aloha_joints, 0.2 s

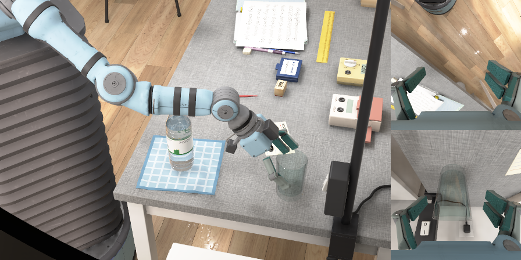R joints 28 49 45 36 -46 11, 458 -667 77, 49 -40 -77, 64 77 1, 115. L joints 65 0 45 0 -109 0, 552 212 176, 0 0 -100, 0 100 0, 120. Torso joints 337. Camera -181 -1460 1081, 34 67 -66, 87 -49 -5
[1.128, 0.000, 0.777, -0.002, -1.903, 0.000, 1.00, 0.484, 0.849, 0.785, 0.621, -0.804, 0.184, 0.96, 0.337]

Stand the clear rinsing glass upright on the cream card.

[1.127, 0.000, 0.781, -0.001, -1.907, 0.000, 1.00, 0.502, 0.832, 0.743, 0.598, -0.765, 0.173, 0.64, 0.337]
